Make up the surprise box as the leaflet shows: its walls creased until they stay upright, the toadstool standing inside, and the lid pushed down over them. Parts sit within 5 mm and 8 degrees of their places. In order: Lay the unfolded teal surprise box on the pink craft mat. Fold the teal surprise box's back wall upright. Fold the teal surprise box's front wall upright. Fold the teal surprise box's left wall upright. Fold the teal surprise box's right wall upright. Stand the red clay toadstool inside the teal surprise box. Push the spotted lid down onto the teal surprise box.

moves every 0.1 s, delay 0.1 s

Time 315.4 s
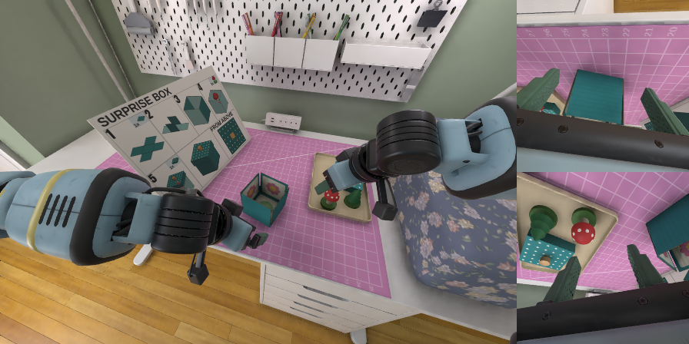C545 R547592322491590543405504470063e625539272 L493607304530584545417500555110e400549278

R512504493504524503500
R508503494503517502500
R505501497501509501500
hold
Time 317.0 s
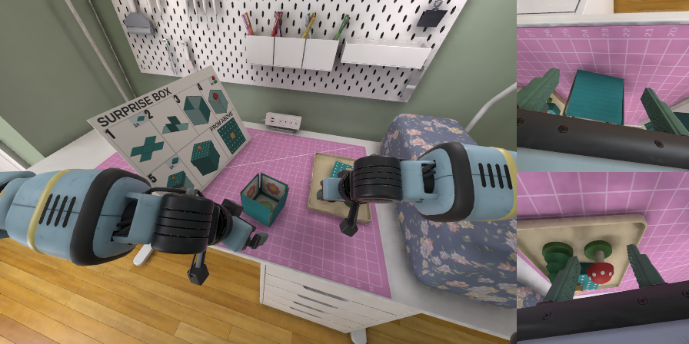C545 R553609327504587550400500508063e623548275 L493607304530584545417500555110e400549278

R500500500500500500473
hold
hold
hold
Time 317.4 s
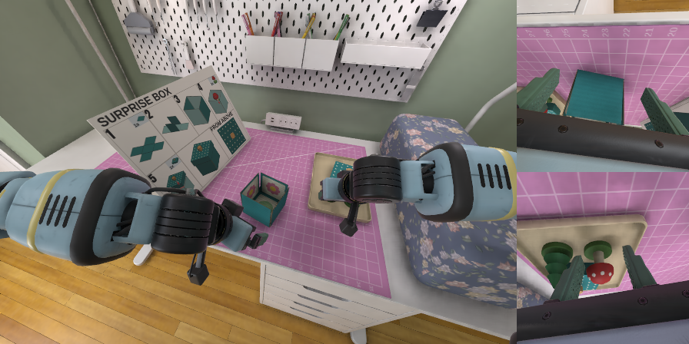C545 R553609327504586550400500508045e623548275 L493607304530584545417500555110e400549278

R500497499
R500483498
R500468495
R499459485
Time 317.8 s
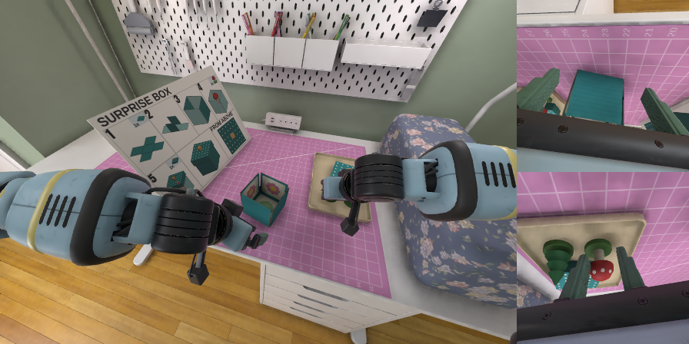C545 R553606327504586550400500508036e623547274 L493607304530585544417500555110e400549278

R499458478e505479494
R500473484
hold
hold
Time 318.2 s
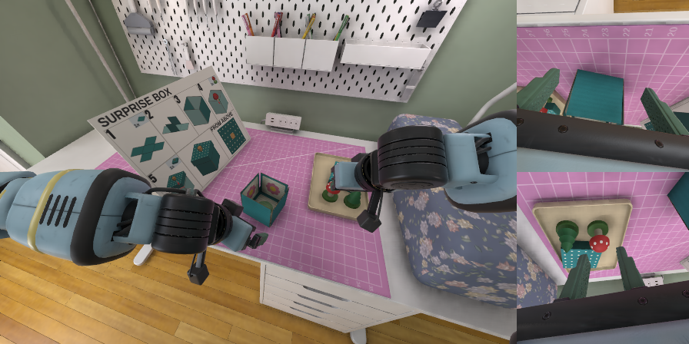C545 R553591320504586551400500508036e625540272 L493607304530584545417500555110e400549278

hold
R502509508500498500521
R504518517500496500500
R506523523500496500500
